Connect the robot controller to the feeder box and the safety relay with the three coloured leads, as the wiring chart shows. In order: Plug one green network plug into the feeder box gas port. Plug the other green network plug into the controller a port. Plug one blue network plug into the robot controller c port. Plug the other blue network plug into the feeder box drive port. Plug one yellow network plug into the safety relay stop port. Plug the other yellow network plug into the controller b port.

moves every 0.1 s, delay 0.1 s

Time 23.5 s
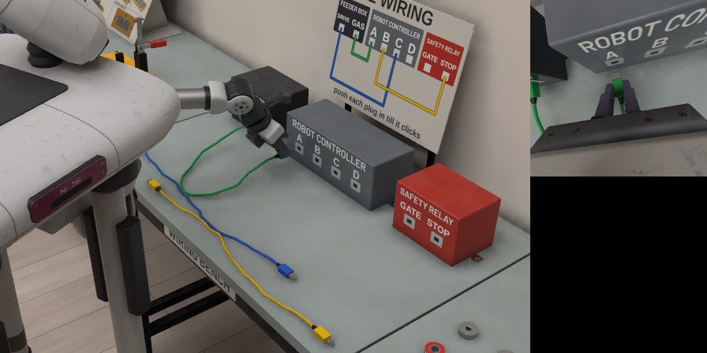C533 R514750669546582534559500419017e400698623

R501500500500499500500
R503500502
R506499503500498500500
R507499504
R507499505
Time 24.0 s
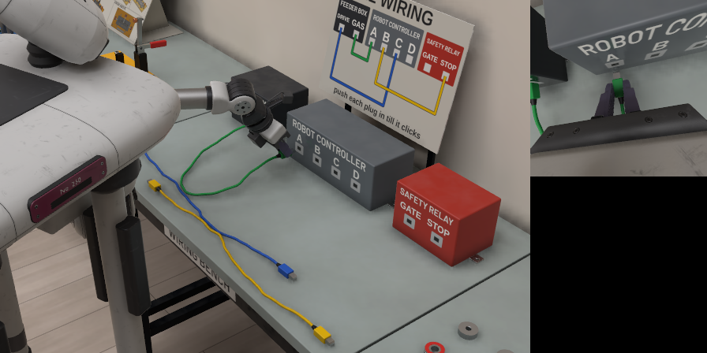C533 R515750670546582534561500420017e402698623

R506500504
R505500504
R505500503
R505500503
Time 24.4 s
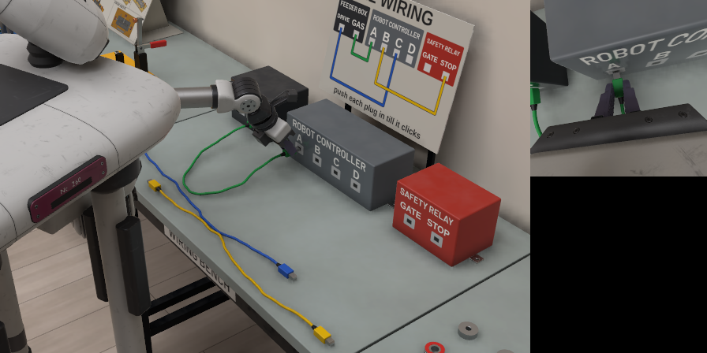C533 R517750672545582535561500421017e405698624

hold
hold
hold
R503500503
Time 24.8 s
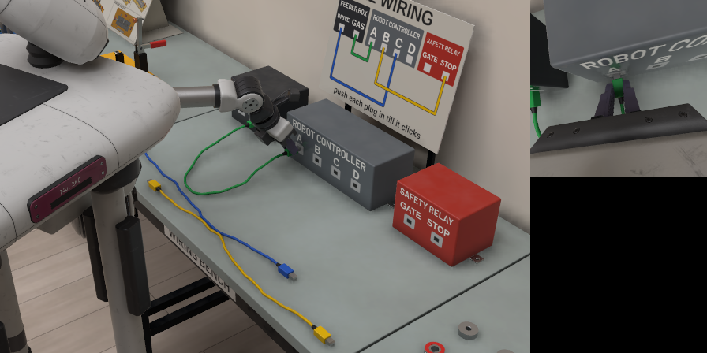C533 R518750672545582535561500421017e406698624

R506500505
R508500506
R508500506501500499500
hold
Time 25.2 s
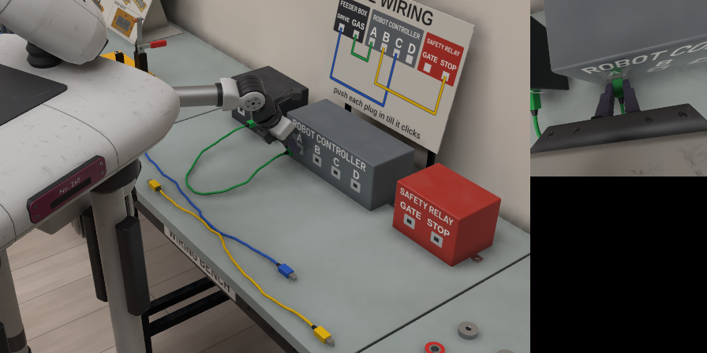C533 R520750673545583534561500421017e408698625

R506501505
R503500503
R501500501
R500500500
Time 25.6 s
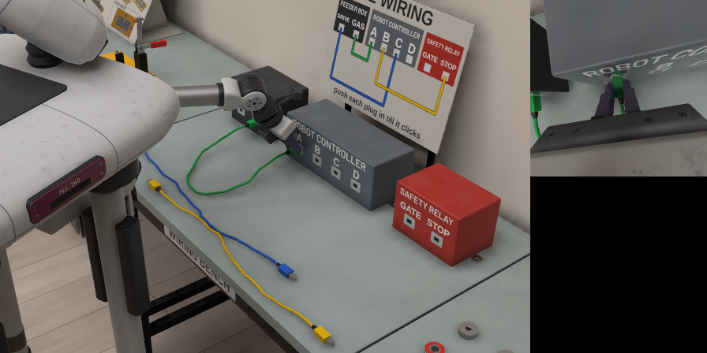C533 R520750674545582534561500421017e408698625

R499500499
hold
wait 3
R499500499500500500523
hold
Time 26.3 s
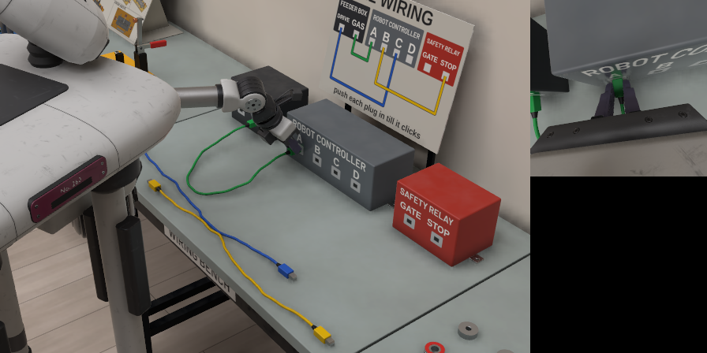C533 R520750674546581535561500421017e407699625

hold
hold
hold
hold
hold
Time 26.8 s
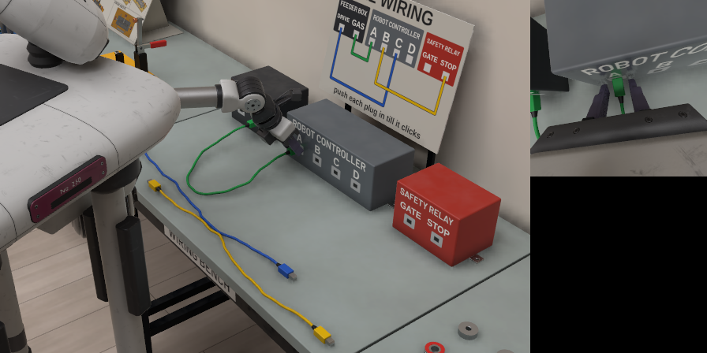C533 R520750673546582535561500421040e407699625

hold
R497495498
R492486494
R487476484500502500500
R483470472500507500500
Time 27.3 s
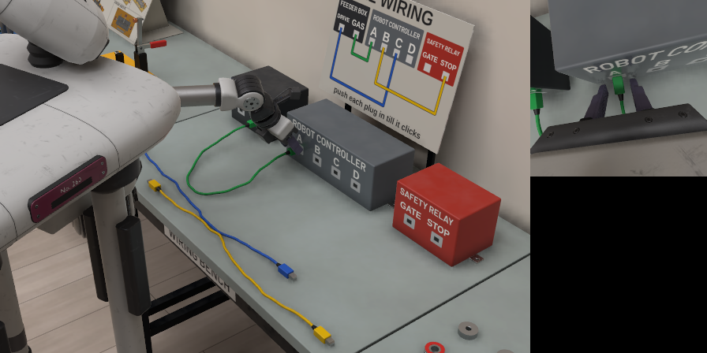C533 R518748672546582535561500421040e406697624

R485474462500512500500
R490486456499517500500
R496496454499519500500
R499501454499520500500
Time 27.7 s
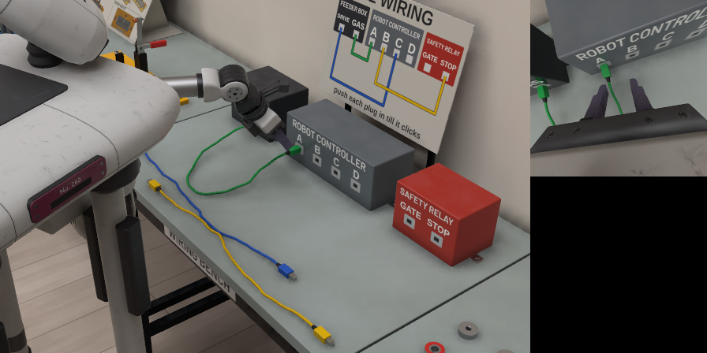C533 R513738658550582528549500413040e395693620

R500502454500521500500
R499502454500521500500
R498502454500521500500
R498502454499520500500
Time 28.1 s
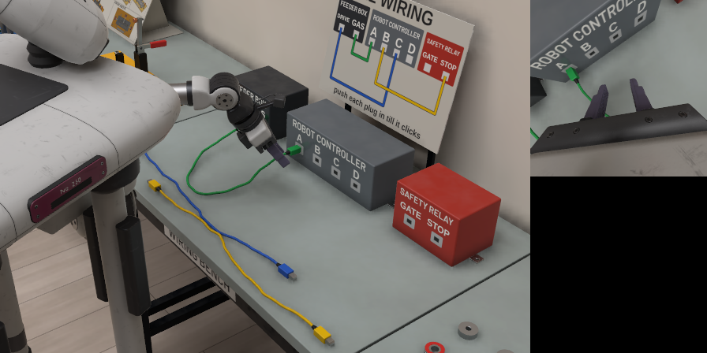C533 R512739640556582513522500402040e390695618

R498502454499520500500
R498502454500520500500
R497502454500520500500
R497502454499520500500
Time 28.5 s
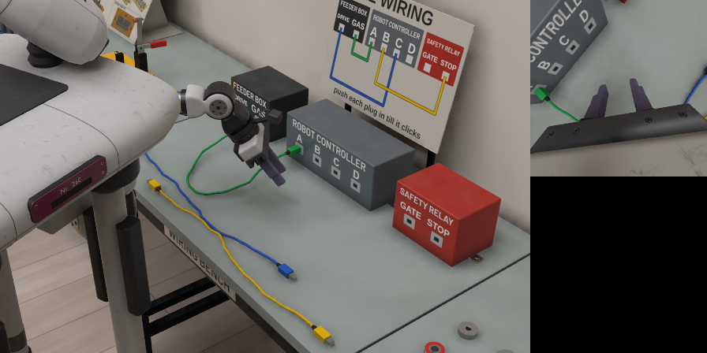C533 R511740618557582495490501400040e387699617

R497502454499521501500
R497502454500521501500
R497502455500520500500e507510503
R497502455500520500500e509511505
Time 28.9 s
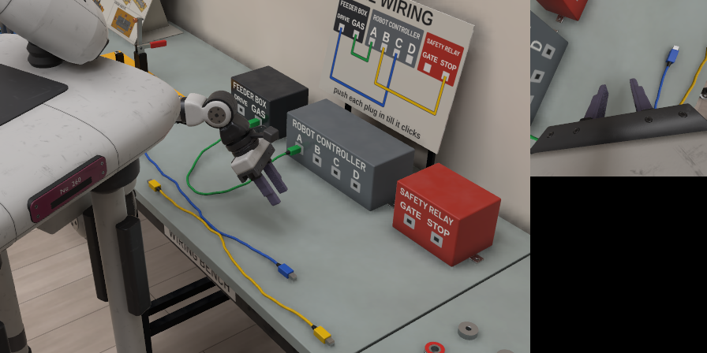C533 R510741602554582480465500406040e388701618

R497502455499520500500
R497505457499520500500
R498507461500520500500
R499514465500519500500
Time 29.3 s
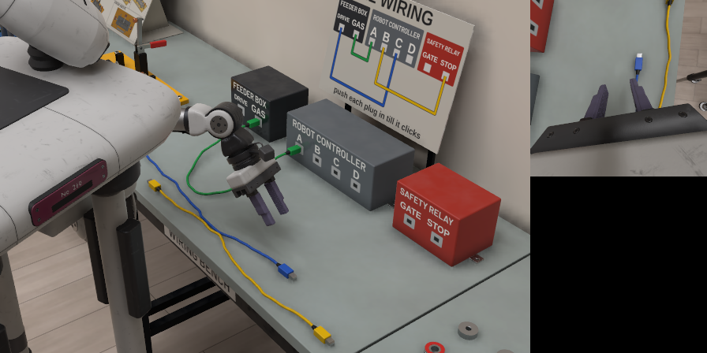C533 R508742584546582466441500420040e393705620

R500516474500516500500
R501516484499512500500
R501512492500508500500
hold
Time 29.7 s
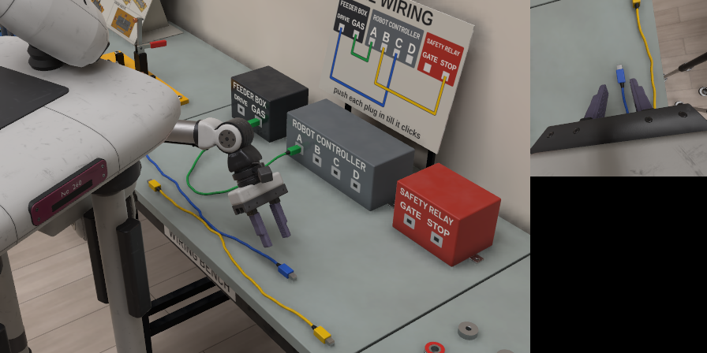C533 R508748572536582456423500436040e400710622

hold
hold
hold
R504506496
R507513492
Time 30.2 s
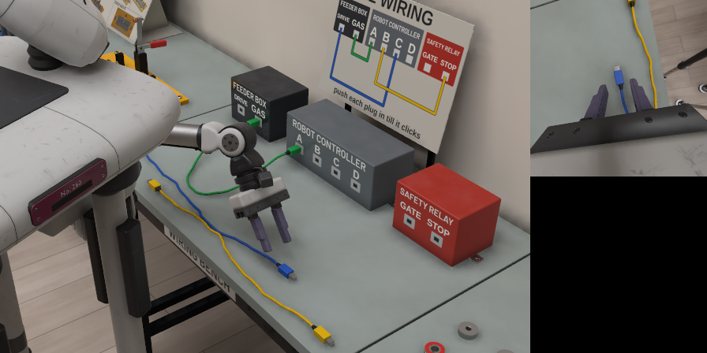C533 R508749572536582455422500438040e401710622

R509520489499500500500
R509522489
R507520491
R504515495
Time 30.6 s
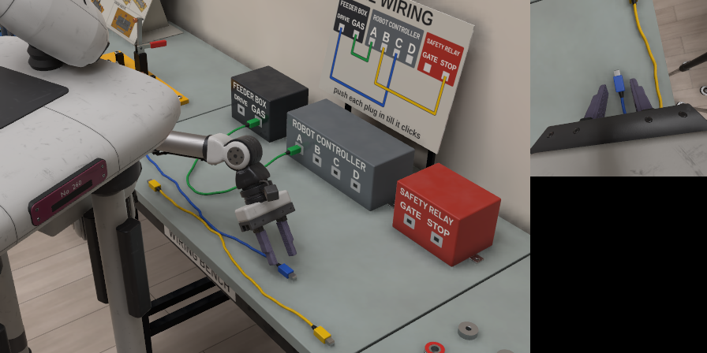C533 R512756568536582455422499438040e405713623

R502508498
hold
R500501500
R500500500500500500460
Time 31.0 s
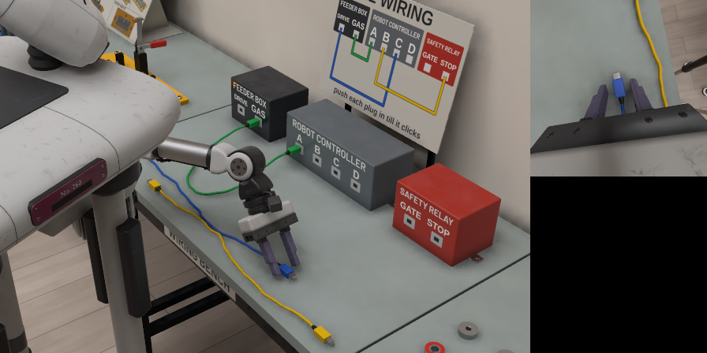C533 R513760567536582455422500438040e407715623

hold
R500500500
hold
hold
hold
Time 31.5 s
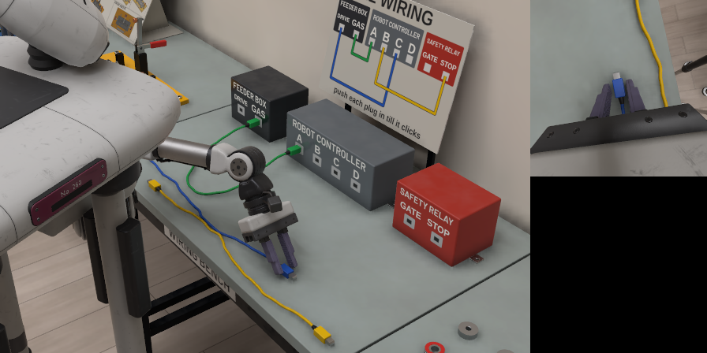C533 R513760567536582455422500438020e407715623

hold
hold
R500489501500497500500
R501477502500494500500
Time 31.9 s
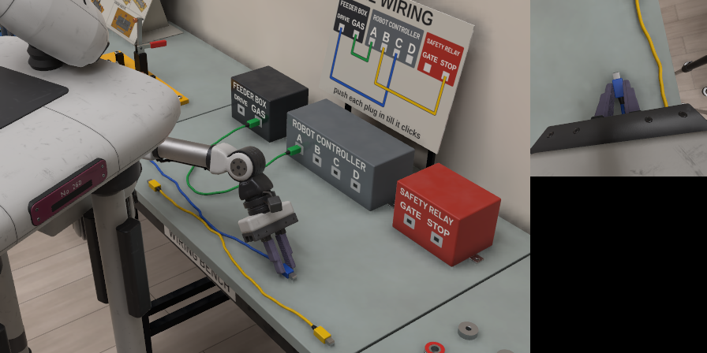C533 R513760567536582455422500438017e406715623

R502467507500489500500
R504465514500485500500
R506474523500482500500
R507487529500481500500
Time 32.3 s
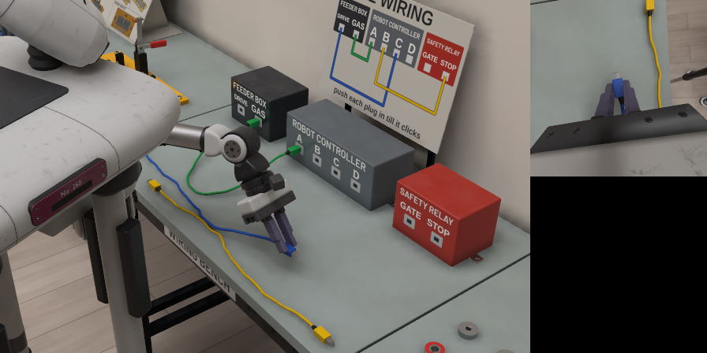C533 R514746572544582463436500423017e403706623

R507496533500481500500
R507499534500481500500
R508500536500481500500
R508500536500481500500
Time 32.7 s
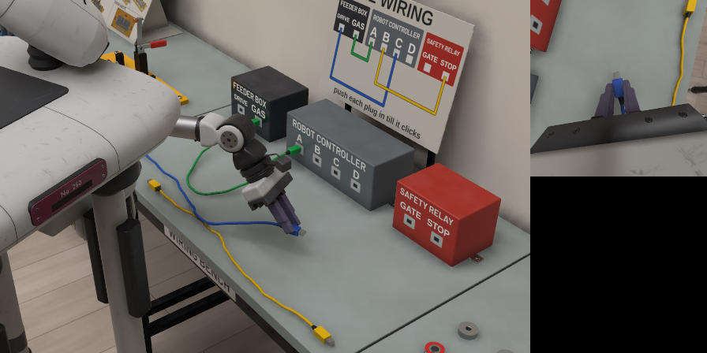C533 R517745584551582474456499410017e400704622

R507500535500480500500
R507500535501480500500
R506500535501481500500
R506500536501481500500
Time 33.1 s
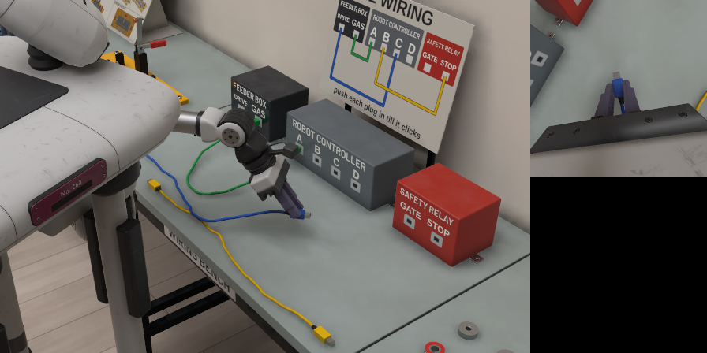C533 R520745600557582491486500401017e398701622

R506500536500481500500
R506500536500481500500
R506500535500481500500
R506500535501481500500
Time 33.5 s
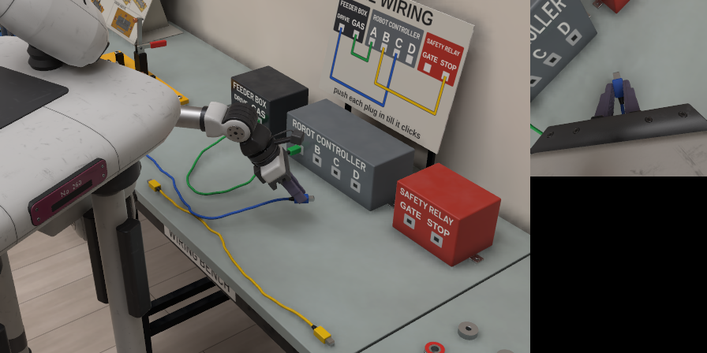C533 R522745613557582505509499400017e399699622

R506500535501481500500
R506501535500480500500
R506502534500480500500
R509505531500481500500
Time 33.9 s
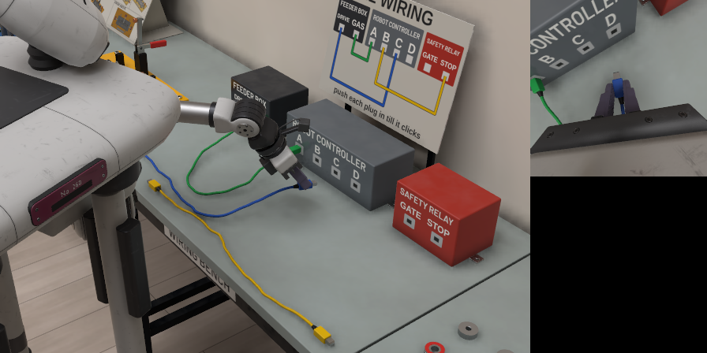C533 R525746629553582522539499408017e404698624

R513511527501482500500
R517515523501483500500
R518512518500489501500
R517506514500495500500
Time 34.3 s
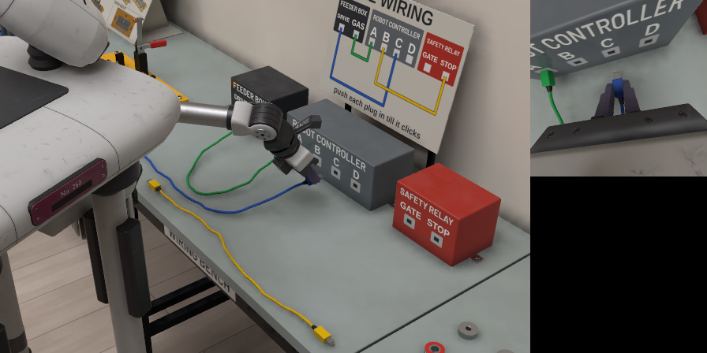C533 R531750638547582533558500419017e412699625

R510502508
R504500503
hold
hold
R503500501
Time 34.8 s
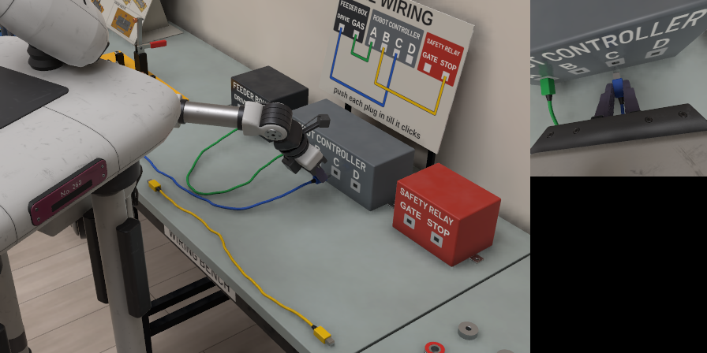C533 R534751641546582534560500420017e417700626

R506500502
R508500503
R507500504500499500500
R506499504
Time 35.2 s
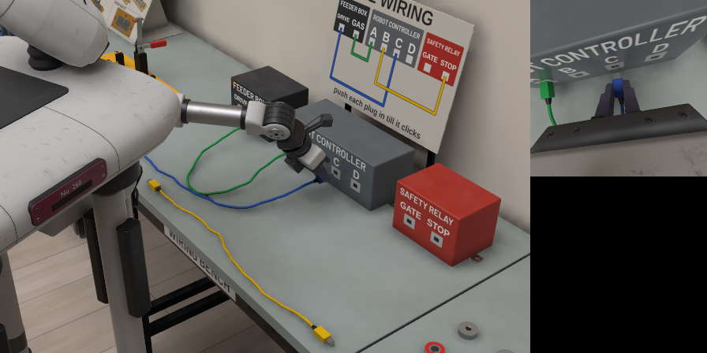C533 R537751642546582534560500420017e420700627

R505500503
R504500504
R504500504
hold
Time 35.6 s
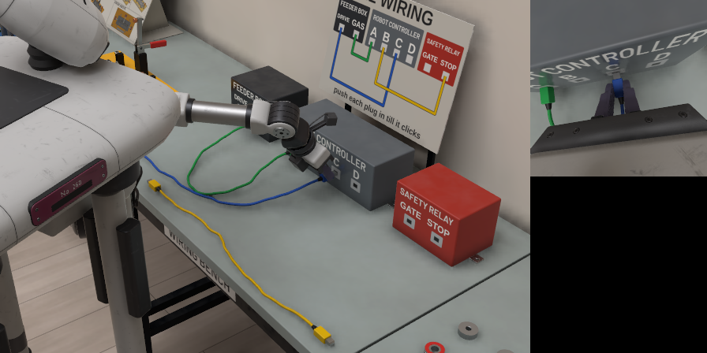C533 R539750644546582535560500420017e422700627

R502500501
hold
hold
R504500503
R506500505
